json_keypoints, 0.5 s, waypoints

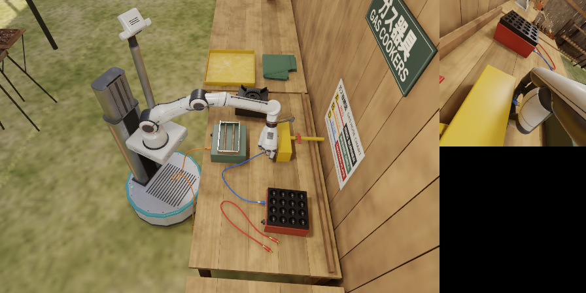R 765 237 850, 2 14 -99, 25 -96 -13, 1, tips 26 51 154, 26 83 156, 9 64 89, -14 61 79, -31 59 72. Base. Camera 984 -760 2212, -31 52 -80, 88 48 -2
{"arm": {"points": [762.1, 220.3, 969.3, 762.3, 247.1, 851.8, 767.7, 226.7, 849.1], "thumb": [25.9, 50.7, 154.2], "index": [25.5, 82.8, 155.9], "middle": [9.3, 63.8, 88.6], "ring": [-14.1, 60.7, 79.3], "little": [-31.1, 59.4, 71.9]}, "base": [0.0, 0.0, 0.000]}

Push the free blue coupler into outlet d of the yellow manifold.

{"arm": {"points": [767.1, 228.5, 970.7, 768.0, 251.1, 852.4, 773.1, 231.4, 850.4], "thumb": [30.2, 67.4, 145.6], "index": [28.5, 66.0, 146.6], "middle": [9.3, 63.9, 88.5], "ring": [-14.2, 60.4, 79.6], "little": [-30.2, 58.8, 72.8]}, "base": [0.0, 0.1, 0.001]}
